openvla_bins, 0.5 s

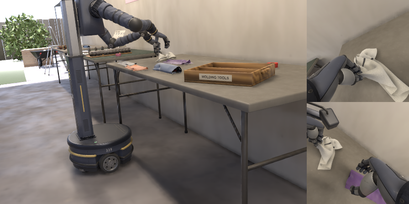R 67 -429 2315, 13 93 35, 87 -28 41, 53, tips 15 13 124, 21 81 125, 4 81 125, -13 82 122, -27 83 110. L 40 -425 2557, 19 96 21, -73 28 -62, 0, tips 15 -39 126, 21 -54 126, 3 -50 127, -13 -47 122, -27 -49 109. Base. Camera 1086, -8 -97 -25

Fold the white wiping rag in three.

128 128 128 128 128 128 140 128 128 128 128 128 128 128 128 128 128 128 128 128 128 128 133 108 129 127 158 119 0 128 128 128 128 128 128 128 128 128 128 128 128 128 128 128 128 128 128
